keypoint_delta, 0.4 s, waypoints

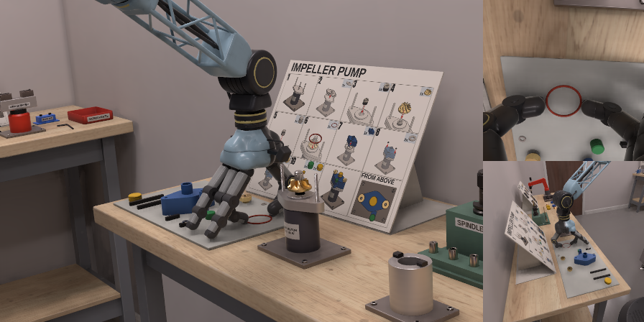R -5 473 1450, 0 100 0, -83 0 -55, 47, tips 0 -36 158, 30 122 160, 0 34 160, -30 125 157. Base. Camera 1334, -2 24 97, 100 8 0

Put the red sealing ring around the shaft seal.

R500500500484500489516500511t500504499i500503496m500495500r500500500 B500500500
